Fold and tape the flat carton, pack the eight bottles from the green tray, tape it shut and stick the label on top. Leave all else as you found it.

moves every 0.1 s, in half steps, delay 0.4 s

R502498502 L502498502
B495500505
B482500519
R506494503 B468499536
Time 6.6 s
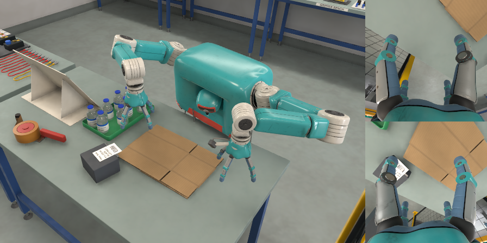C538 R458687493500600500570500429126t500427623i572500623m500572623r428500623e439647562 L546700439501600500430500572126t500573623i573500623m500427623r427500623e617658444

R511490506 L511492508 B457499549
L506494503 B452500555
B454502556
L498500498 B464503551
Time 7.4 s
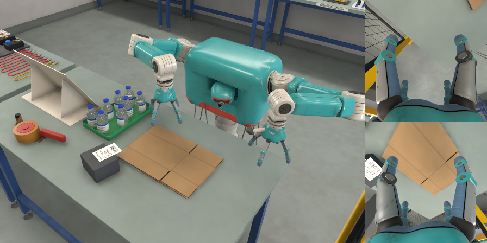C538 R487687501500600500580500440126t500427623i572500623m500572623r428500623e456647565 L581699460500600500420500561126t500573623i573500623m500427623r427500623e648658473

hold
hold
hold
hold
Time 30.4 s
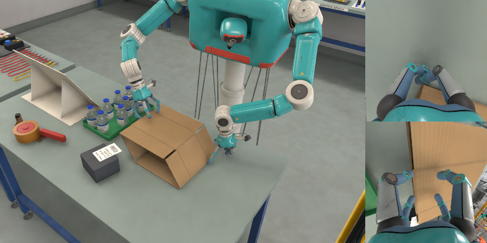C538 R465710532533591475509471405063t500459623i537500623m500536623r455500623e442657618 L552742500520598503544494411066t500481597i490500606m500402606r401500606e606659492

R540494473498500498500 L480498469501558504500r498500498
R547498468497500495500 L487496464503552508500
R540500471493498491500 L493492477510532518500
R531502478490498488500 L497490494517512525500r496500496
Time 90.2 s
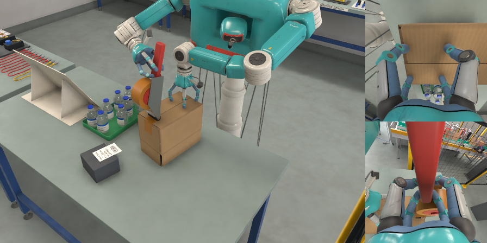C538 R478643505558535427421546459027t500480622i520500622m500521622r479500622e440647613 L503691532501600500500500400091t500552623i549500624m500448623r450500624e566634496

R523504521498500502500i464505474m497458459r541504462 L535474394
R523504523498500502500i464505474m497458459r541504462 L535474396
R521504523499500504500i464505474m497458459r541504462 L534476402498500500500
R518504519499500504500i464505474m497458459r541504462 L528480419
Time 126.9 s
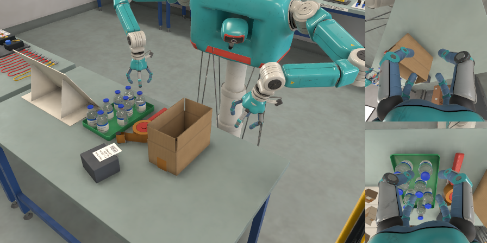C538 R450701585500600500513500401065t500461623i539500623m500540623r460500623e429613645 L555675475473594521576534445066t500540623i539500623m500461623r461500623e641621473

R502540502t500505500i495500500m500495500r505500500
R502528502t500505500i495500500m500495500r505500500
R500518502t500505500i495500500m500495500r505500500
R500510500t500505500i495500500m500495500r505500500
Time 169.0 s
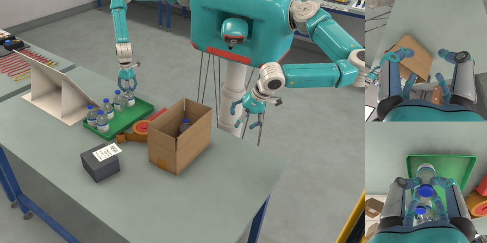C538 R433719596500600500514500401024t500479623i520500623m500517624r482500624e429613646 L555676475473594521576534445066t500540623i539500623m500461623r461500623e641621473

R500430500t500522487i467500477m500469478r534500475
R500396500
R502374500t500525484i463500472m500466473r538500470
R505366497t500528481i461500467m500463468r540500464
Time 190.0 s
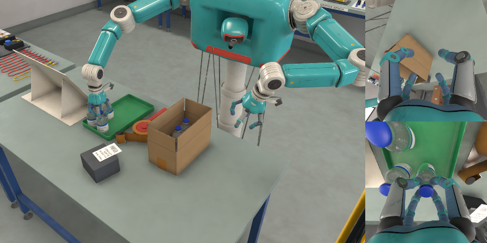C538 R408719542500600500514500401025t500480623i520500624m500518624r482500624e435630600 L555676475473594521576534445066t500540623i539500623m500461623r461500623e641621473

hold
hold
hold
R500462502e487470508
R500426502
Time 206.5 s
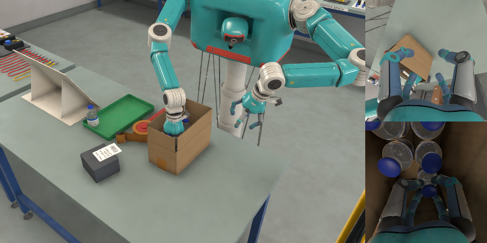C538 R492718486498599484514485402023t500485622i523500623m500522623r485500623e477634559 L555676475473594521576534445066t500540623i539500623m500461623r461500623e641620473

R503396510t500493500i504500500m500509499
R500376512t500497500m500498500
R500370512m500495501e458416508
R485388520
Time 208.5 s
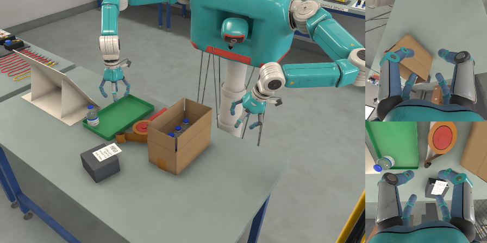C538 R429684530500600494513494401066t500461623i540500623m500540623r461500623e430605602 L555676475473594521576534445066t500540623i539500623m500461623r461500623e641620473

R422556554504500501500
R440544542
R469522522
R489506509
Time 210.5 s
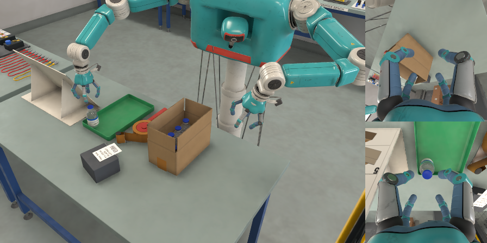C538 R394704553500600500513500401064t500461623i539500623m500539623r461500623e430620609 L555675475473594521576534445066t500540623i539500623m500461623r461500623e641620473

R500516500t500505500i495500500m500495500r505500500
R500508500t500505500i495500500m500495500r505500500
R500502502t500505500i495500500m500495500r505500500
R502500502t500505500i495500500m500495500r505500500
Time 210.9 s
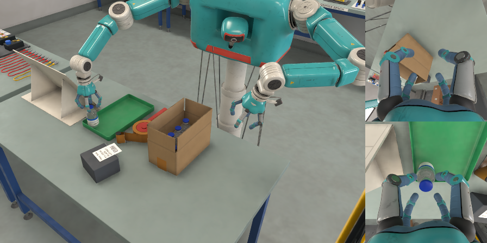C538 R394715553500600500513500401053t500468623i533500623m500534623r467500623e433628604 L555676475473594521576534445066t500540623i539500623m500461623r461500623e641620473

Rt500505500i495500500m500495500r505500500
Rt500505500i495500500m500495500r505500500
Rt500505500i495500500m500495500r505500500
Rt500503500i495500500m500495500r505500500
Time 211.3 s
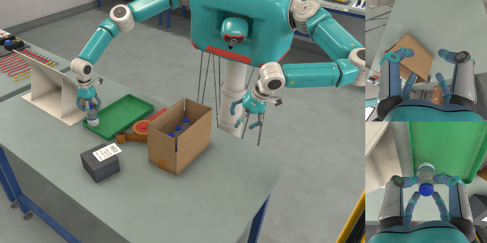C538 R394719553500600500513500401039t500475623i527500623m500527623r473500623e434630602 L555675475473594521576534445066t500540623i539500623m500461623r461500623e641620473

Rt500499500i495500500m500495500r505500500
Ri499500500m500495500r505500500
Rm500494500r505500500
Rt500502500i497500499m500498499r502500499
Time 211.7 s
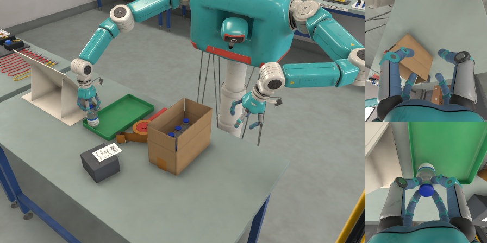C538 R394719553500600500513500401028t500480623i521500623m500522623r479500623e434630602 L555676475473594521576534445066t500540623i539500623m500461623r461500623e641620473

Rt500515494i478500489m500481489r520500489
Rt500524486i466500477m500468477r532500477
R502492502t500524485i465500475m500467475r533500475
R502464502t500524484i465500474r533500474
R500428500m500467474r534500474
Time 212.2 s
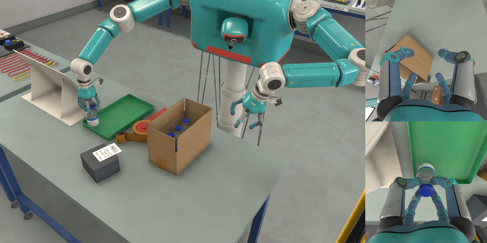C538 R394719553500600500513500401023t500480623i520500624m500517624r483500624e434630602 L555676475473594521576534445066t500540623i539500623m500461623r461500623e641620473

R498392500t500525483i463500471m500465471r535500471
R502372500t500528480i460500466m500462467r538500467e475418535
R506366499t500530477i458500461m500460462r540500462e481418532
R517372492500500500500e488424525
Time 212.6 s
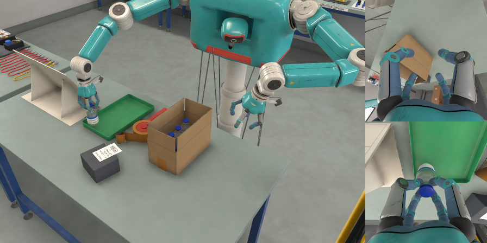C538 R394715553500600500513500401019t500483622i518500623m500516623r485500622e433628604 L555676475473594521576534445066t500540623i539500623m500461623r461500623e641620473

R544390474e498436516
R573410458500500502500e502446500
R590424446497500504500
R599438441497500504500
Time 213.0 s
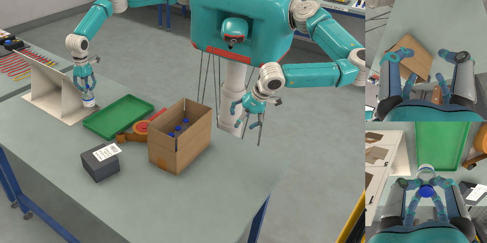C538 R395688552500600500513500401019t500483622i517500623m500515622r485500622e428611612 L555675475473594521576534445066t500540623i539500623m500461623r461500623e641620473

R606452438497500504500
R608466434497500506500
R612476433e521482436
R615482431497498504500
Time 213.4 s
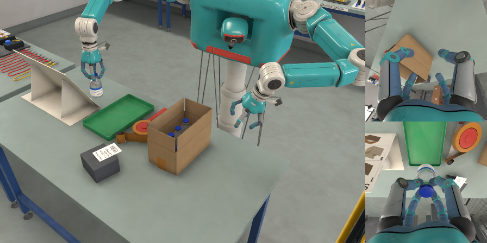C538 R411670542497600499513499401019t500483622i517500623m500515622r485500622e428599612 L555676475473594521576534445066t500540623i539500623m500461623r461500623e641620473

R614486433497500506500
R612490435497500506500
R612492435497500504500
R610496435497500504500e554502417
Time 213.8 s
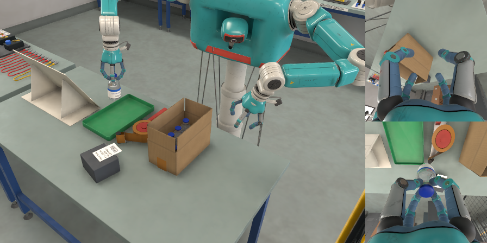C538 R432664530494600498514498401019t500483622i517500623m500515622r485500622e431595602 L555676475473594521576534445066t500540623i539500623m500461623r461500623e641620473

R610500435497500506500i458501461m500460463r540501463e564500416
R608502438497500506500e570504421
R603502442497498504500e573510427
R592500446497498504500e574510436
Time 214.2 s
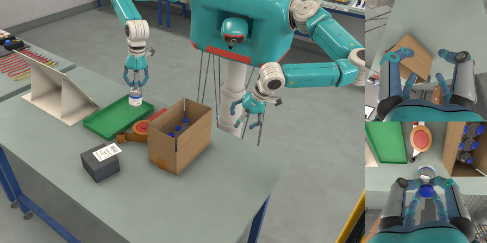C538 R459662513490599496514497401019t500483622i517500623m500515622r485500622e439595585 L555676475473594521576534445066t500540623i539500623m500461623r461500623e641620473

R559498468e550504461
R528496486i458501461r540501463
Ri458501461r540501463
R502496502498500500500i458501460r540501463
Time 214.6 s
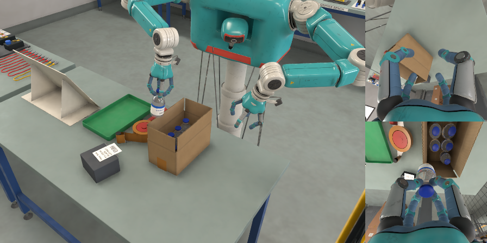C538 R482664499487599494515496401019t500483622i517500623m500515622r485500622e454596567 L555676475473594521576534445066t500540623i539500623m500461623r461500623e641620473

R502496502i458501460r540501463
Ri458501460m499460463r540502463
R500502502i458501460m499460463r540502463
R495530495i458502460m499460463r540502463
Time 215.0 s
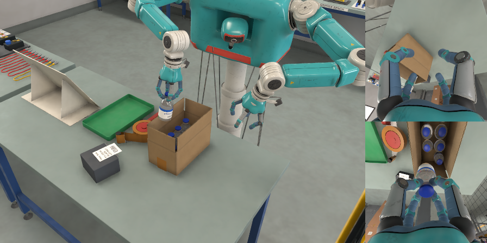C538 R487664495486599494515496401019t500483622i517500623m500515622r485500622e462596561 L555676475473594521576534445066t500540623i539500623m500461623r461500623e641620473

R488560488i458502460m499460463r540502463
R484580488i458502460m499460463r540502463
R481586493i458502460m499460463r540502463
R482590499500500502500i458502460m499460463r540502463
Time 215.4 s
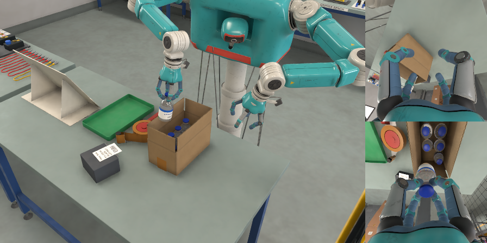C538 R487665495486599493515495401019t500483622i517500623m500515622r485500622e461597562 L555676475473594521576534445066t500540623i539500623m500461623r461500623e641620473

R486588502i458502460m499460463r540502463e515556494
R494586501i458502460m499460463r540502463e521552493
R500580502i458502460m499460463r540502463e523552495
R502572502i458502460m499460463r540502463e525550497
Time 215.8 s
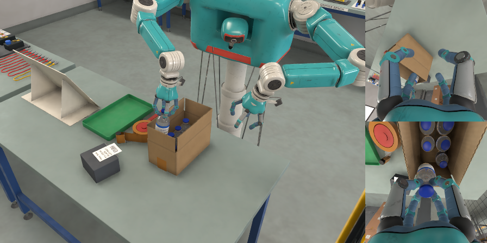C538 R483684493486599494514496401019t500483622i517500623m500515622r485500622e463608560 L555676475473594521576534445066t500540623i539500623m500461623r461500623e641620473

R502562502i458502460m499460463r540502463e524546499
R502554502i458502460m499460463r540502463e524542499
R502548502i458502460m499460463r540502463e524536499
R502534502i458502460m499460463r540502463
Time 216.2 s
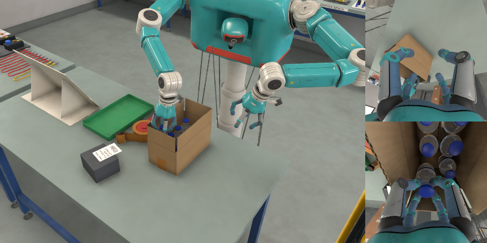C538 R481703493485599494515496401019t500483622i517500623m500515622r485500622e467620559 L555675475473594521576534445066t500540623i539500623m500461623r461500623e641620473

R502522502i458502460m499460463r540502463
R500510502i458502460m499460463r540502463
R502500502i458502460m499460463r540502463
Ri458502460m499460463r540502463
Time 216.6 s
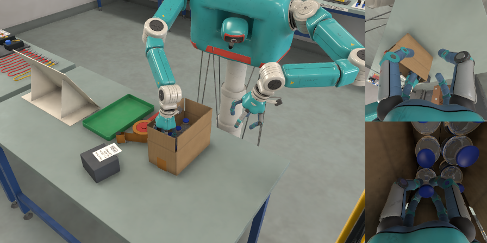C538 R481715493485599494515496401019t500483622i517500623m500515622r485500622e473629559 L555676475473594521576534445066t500540623i539500623m500461623r461500623e641620473

Ri458502460m499460463r540502463
Rt500523485i465502473m499467475r533502475
Rt500509496i486501494m500487494r513501494
Rt500499500i501500500m500501500r499500500
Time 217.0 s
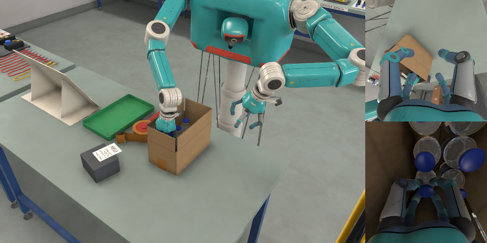C538 R481718493485599494515496401019t500483622i517500623m500516622r485500622e475632559 L555676475473594521576534445066t500540623i539500623m500461623r461500623e641620473

R502496500t500498500i502500500m500502500r498500500
R502496500t500497500i502500500m500503500r498500500
R502494502t500497500i503500500m500503500r497500500
R502488502t500488500i512500500m500514500r486500500
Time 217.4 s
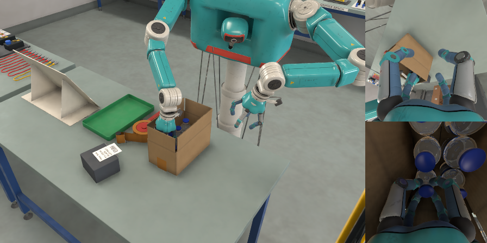C538 R481718493485599494515496401021t500482622i518500623m500516623r484500623e475632559 L555676475473594521576534445066t500540623i539500623m500461623r461500623e641620473

R504466503t500481500i519500500m500520500r477500499
R509438505t500485500r479500499
R511402508r485500499
R513374508m500505500r496500500e457412502
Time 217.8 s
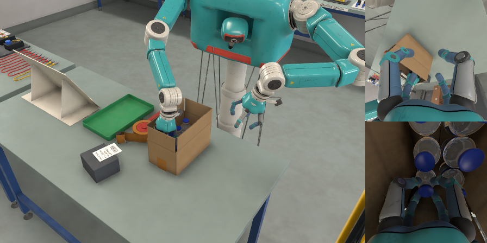C538 R482717493485599494515496401029t500478623i521500623m500520623r480500623e474631559 L555676475473594521576534445066t500540623i539500623m500461623r461500623e641620473

R517360510500500498500r501500500e463402505
R524362516503500494500r503500501
R539380522508502485500
R551408527512502475500
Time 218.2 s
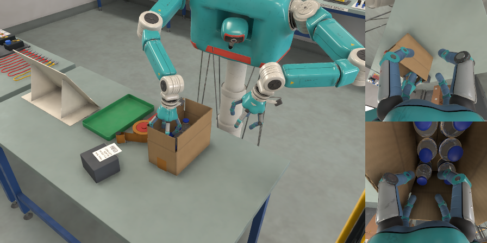C538 R483705493485599493515496401063t500461623i538500623m500538623r459500623e468623559 L555676475473594521576534445066t500540623i539500623m500461623r461500623e641620473

R537444521509500479500
R517474510505500491500
hold
R504496501
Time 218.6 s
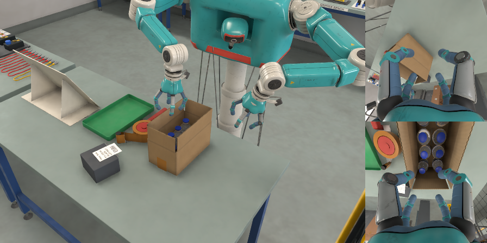C538 R490674497493600497514498401065t500461623i539500623m500539623r460500623e461605561 L555675475473594521576534445066t500540623i539500623m500461623r461500623e641620473

hold
hold
B500500501
B499500511
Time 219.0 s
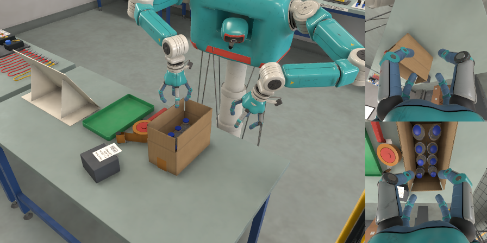C538 R494669499500600500513500401065t500461623i540500623m500540623r460500623e460602562 L555676475473594521576534445066t500540623i539500623m500461623r461500623e641620473

B496500528
L506496503 B494500544
R507496505 L507496505 B494502549
B494504544
B496505532
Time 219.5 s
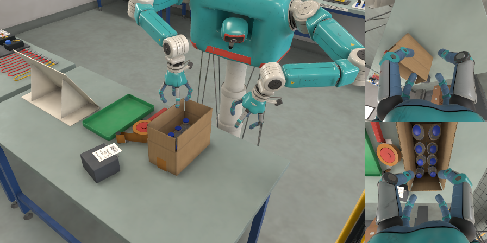C538 R495669499500600500514500401065t500461623i539500623m500540623r460500623e460602561 L555676475473594521576534445066t500540623i539500623m500461623r461500623e642620474

hold
R498498500 L498498500
hold
hold
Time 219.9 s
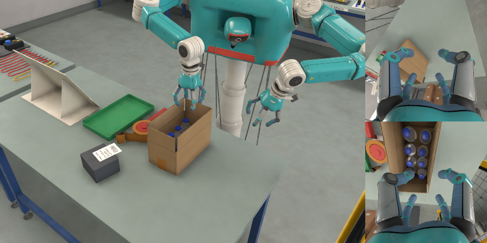C538 R507669495500600500525500403065t500461623i540500623m500540623r460500623e466602551 L570675478471594518582534454066t500540623i539500623m500461623r461500623e656620487

R501496504
hold
hold
hold
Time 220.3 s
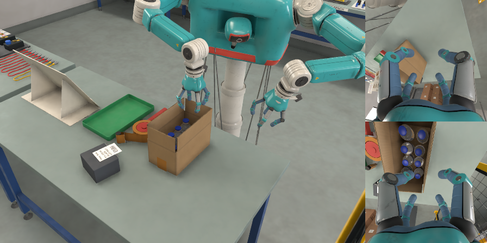C538 R510670492500600500529500404065t500461623i539500623m500540623r460500623e467602549 L574676478470594517584534458066t500540623i539500623m500461623r461500623e659620490

hold
Lt500517500i517500500m500483500r483500500 B500500500
Lt500512502i515500501m500485501r485500501
Lt500510501i520500498m500480498r480500498
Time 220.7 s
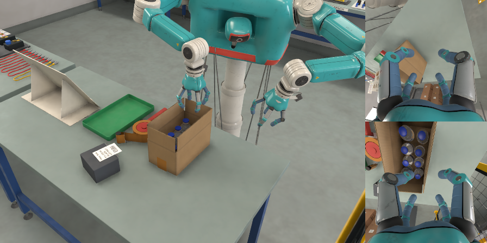C538 R511670493500600500529500404065t500461623i540500623m500540623r460500623e467602549 L574676479470594517584534458066t500540623i539500623m500461623r461500623e659620490

Lt500506501i520500496m500480496r480500496
Lt500507501i520500495m500480495r480500495
Lt500507501i520500493m500480493r480500493
Lt500508500i516500493m500484493r484500493
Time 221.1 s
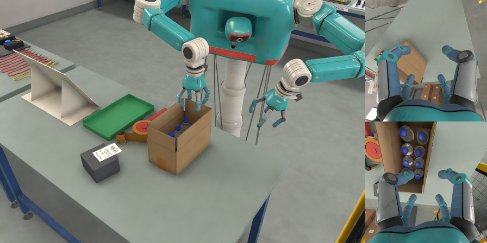C538 R511670493500600500529500404065t500461623i540500623m500540623r460500623e467602549 L574676479470594517584534458082t500548624i547500624m500453624r453500624e659620490

Lt500508499i513500494m500487494r487500494
Lt500510498i509500496m500491496r491500496
Lt500509498i506500498m500494498r494500498
Li506500497m500494497r494500497
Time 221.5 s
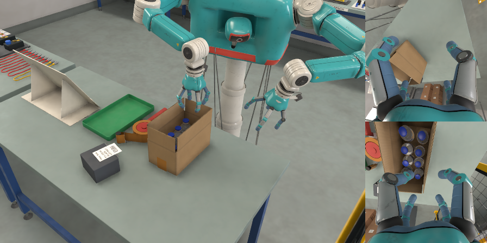C538 R511670493500600500529500404065t500461623i540500623m500540623r460500623e467602549 L574676479470594517584534458119t500559625i573500619m500427619r427500619e659620490

Li506500497m500494497r494500497
Rm500510500 Li506500497m500494497r494500497
Rm500517500 Li506500497m500494497r494500497
Rm500520499 Li506500496m500494496r494500496
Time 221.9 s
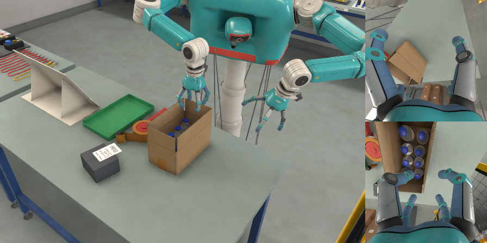C538 R511670493500600500529500404065t500461623i539500623m500540623r460500623e467602549 L574676479470594517584534458126t500571624i586500614m500414614r414500613e659620490

Rm500520497 Li505500497m500496497
Rm500520495
Rm500517495 Li501500499
Rm500513496 Lm500499499r499500499
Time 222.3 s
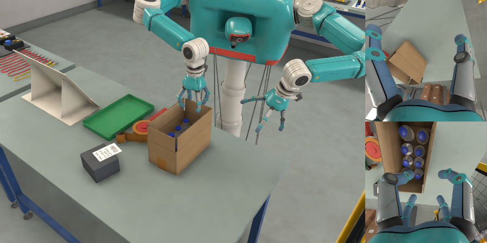C538 R511670493500600500529500404070t500461623i539500623m500544623r460500623e467602549 L574676479470594517584534458126t500573623i592500611m500407610r407500610e659620490

Rm500509497
Rm500508498
Rm500507498
Rm500506498
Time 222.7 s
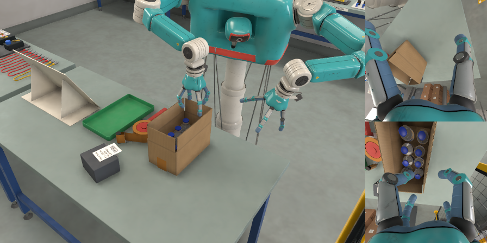C538 R511670493500600500529500404097t500461623i540500623m500571620r460500623e467602549 L574676479470594517584534458126t500573623i598500607m500403607r403500607e659620490

Rm500507497
Rm500507497
R498498500498494500500m500506497 L497498506500496500500
R480500485491464505500m500503498 L472498526496476497500
